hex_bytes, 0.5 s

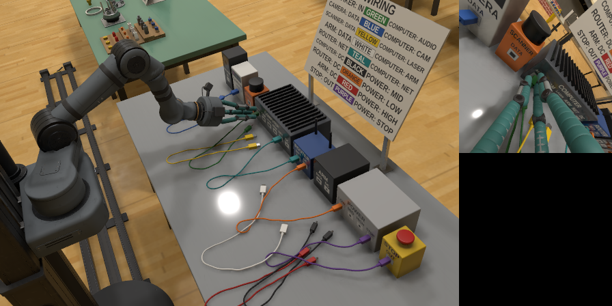R -34 910 1199, 83 42 38, 38 -91 17, 17. Base. Camera 963, -8 67 74, 99 12 0

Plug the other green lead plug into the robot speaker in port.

7FA820798800800800CE9800800800
